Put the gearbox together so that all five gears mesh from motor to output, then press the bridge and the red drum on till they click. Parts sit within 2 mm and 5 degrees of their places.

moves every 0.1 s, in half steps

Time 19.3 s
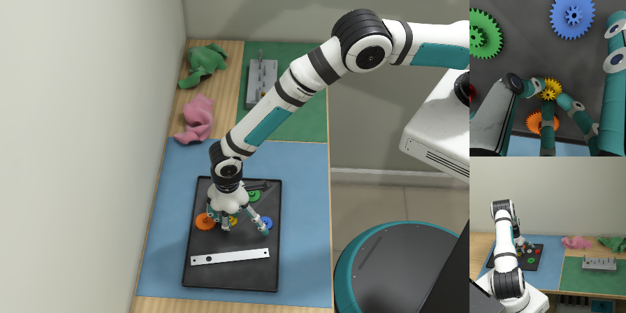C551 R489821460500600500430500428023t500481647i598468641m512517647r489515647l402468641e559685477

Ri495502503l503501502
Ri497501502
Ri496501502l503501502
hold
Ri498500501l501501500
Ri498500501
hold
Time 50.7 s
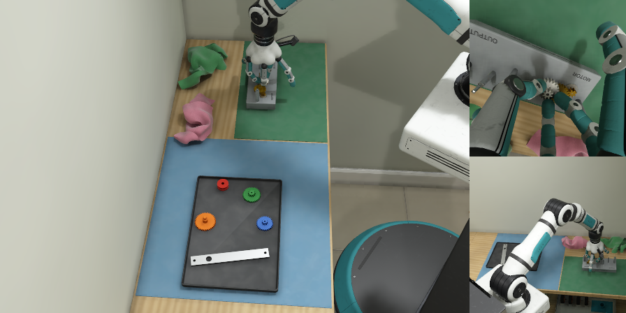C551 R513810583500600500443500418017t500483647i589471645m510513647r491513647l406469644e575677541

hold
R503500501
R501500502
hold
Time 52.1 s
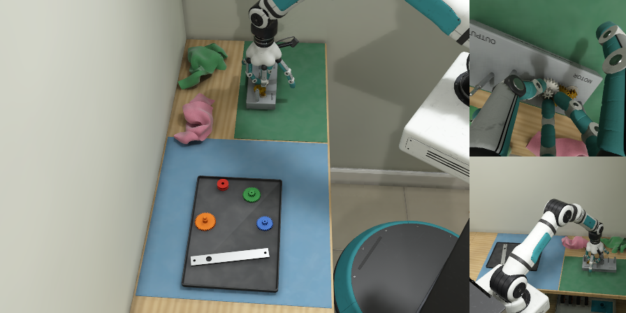C551 R513811583500600500443500418017t500483647i589471645m510513647r491513647l406469644e574678541

hold
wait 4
Rt500509495i504499499m495493496r504493496l493498496
Rt500503497i514496493m498498497r501498497l487496491
Rt500497499i521493486m502502499r497503499l483495486
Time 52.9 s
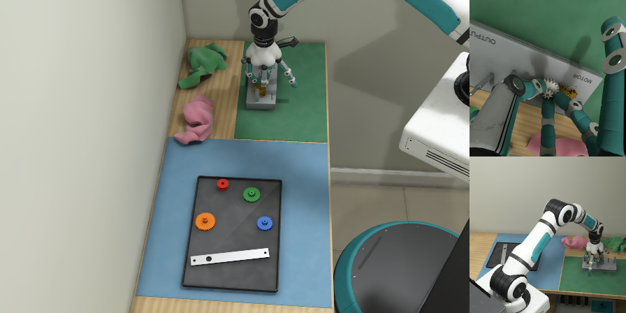C551 R513811583500600500443500418017t500483647i594470643m510514647r491513647l402468641e574678541

Rt500496500i515495490m502503500r497504500l486496489
Rt500495500i510496492m503504500r496504500
Rt500498500i506498494m502502500r498502500l493498494
Rr499501500l496499496
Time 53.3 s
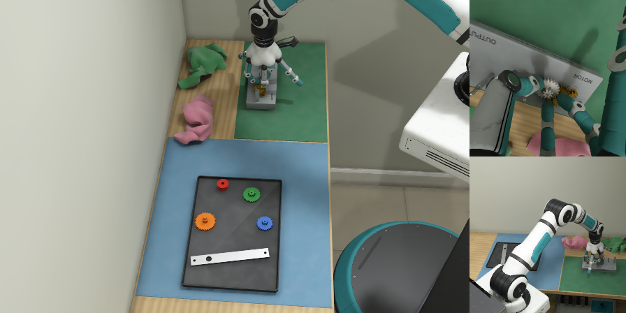C551 R513811583500600500443500418026t500479646i611464631m512517646r488517646l389464631e574678541

Rl498499498
Ri504499496
R503496501i504499496l498499498
hold
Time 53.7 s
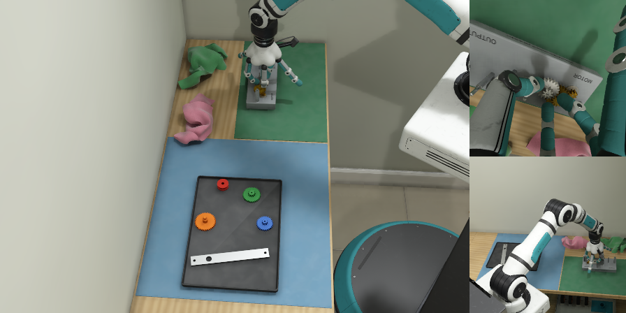C551 R513811583500600500443500418026t500479646i610464632m513517646r488517646l387463629e574678541

hold
R502492499
R502484499
R503468501
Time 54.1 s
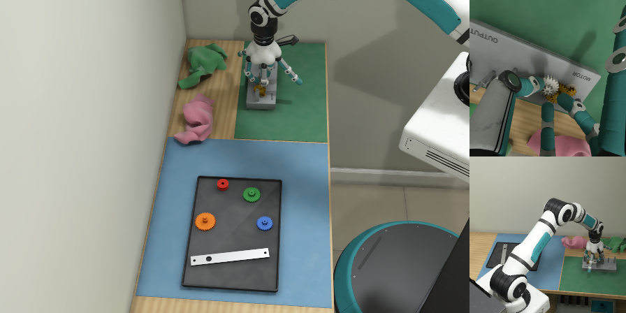C551 R513809583500600500443500418026t500479646i610464632m513517646r488517646l387463629e575677541

R503454498
R501444483
R499442465
R498460446499498498500
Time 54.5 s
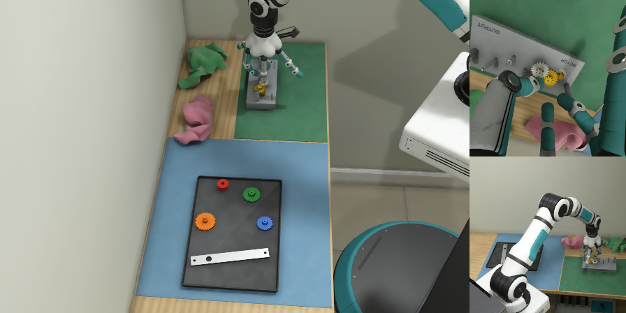C551 R512797578500600500443500418026t500479646i610464632m513517646r488517646l387463629e577668537

R497482430
R497496423
R496500421500498500500
R496500421
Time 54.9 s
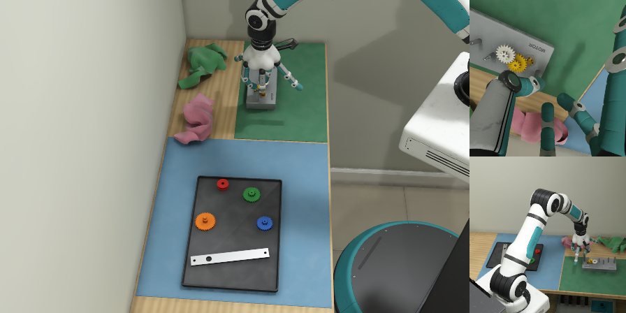C551 R511797561500600500444501417026t500479646i610464632m513517646r488517646l387463629e576663529

R499502422
R498500425498498501500
R498500425
R497500423
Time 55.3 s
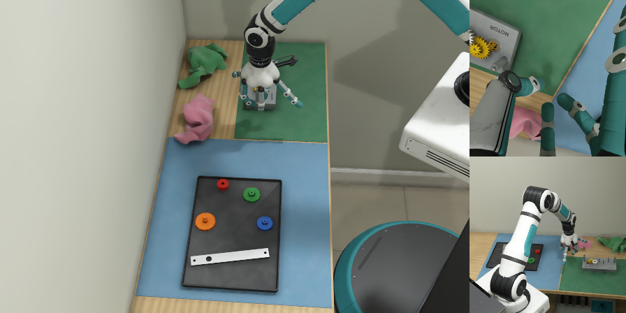C551 R510797546500600500445500416026t500479646i610464632m513517646r488517646l387463629e575660521

R496500421500498500500
R495500420
R497502418
R497502423
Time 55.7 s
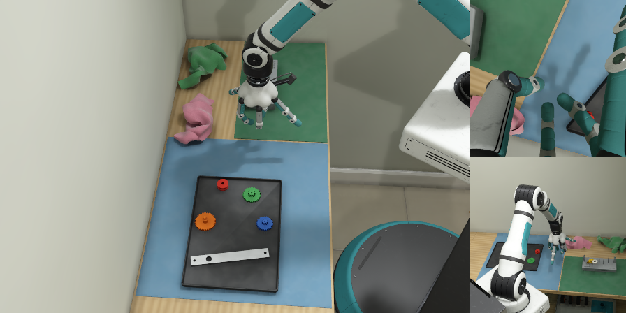C551 R508798526500600500446501416026t500479646i610464632m513517646r488517646l387463629e574659512

R496502426498498501500
R495500424
R495500424
R494500425500498500500
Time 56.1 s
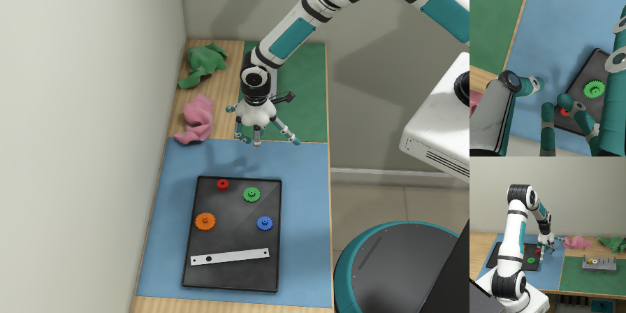C551 R506799510500600500447500415026t500479646i610464632m513517646r488517646l387463629e573658504

R495502424
R497502423
R497502423498498501500
R497506423
